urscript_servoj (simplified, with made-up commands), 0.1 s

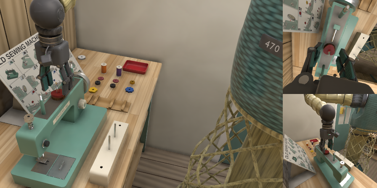R joints 100 79 57 124 79 70 -5, 541 -426 239, 0 0 -100, -77 63 0, 56. Torso joints 846. Base. Camera 634 266 694, -41 -70 -58, -89 45 9
servoj([1.7519, 1.3733, 1.0030, 2.1566, 1.3792, 1.2285, -0.0786])
rq_move(127)
set_torso([0.846])
set_base([0.000, 0.000, 0.0000])

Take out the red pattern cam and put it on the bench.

servoj([1.7540, 1.3715, 0.9963, 2.1541, 1.3785, 1.2233, -0.1707])
